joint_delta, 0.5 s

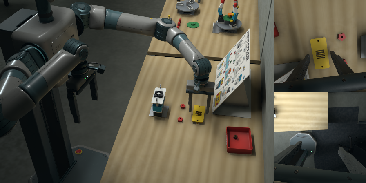R joints 115 63 -83 131 -62 104 -108, 396 -300 363, 0 0 -100, 0 -100 0, 128. L joints 75 26 -83 72 77 -87 -34, 712 192 41, 0 0 -100, -98 -19 0, 72. Torso joints 759. Base. Camera 1057 -1227 1333, -34 70 -63, 92 40 -5

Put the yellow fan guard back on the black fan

R499500500501499499500500 L486495487485494525499500 T501
